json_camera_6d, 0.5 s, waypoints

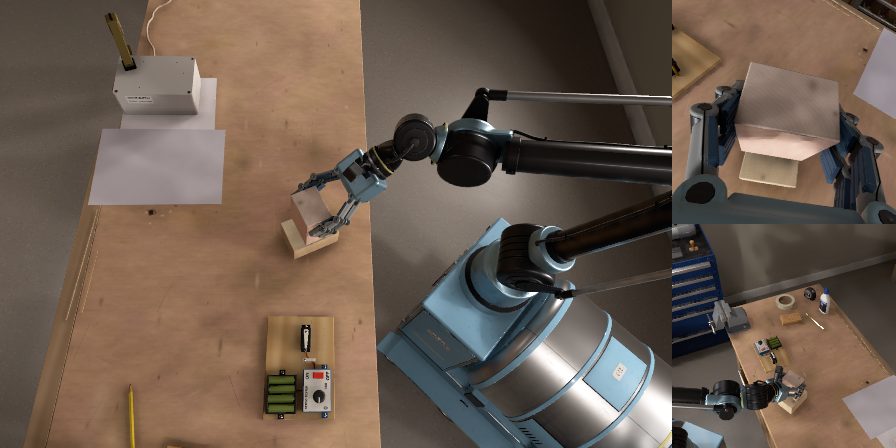R -48 -23 889, -76 54 36, -44 -84 33, 76. Camera 938, 9 -40 -91
{"arm": {"position": [-0.048, -0.023, 0.889], "rotation": [-0.474, -0.091, -0.876, -0.442, -0.835, 0.327], "gripper": 0.076}}

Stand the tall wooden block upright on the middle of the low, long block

{"arm": {"position": [-0.050, -0.018, 0.901], "rotation": [-0.475, -0.090, -0.875, -0.443, -0.835, 0.326], "gripper": 0.067}}
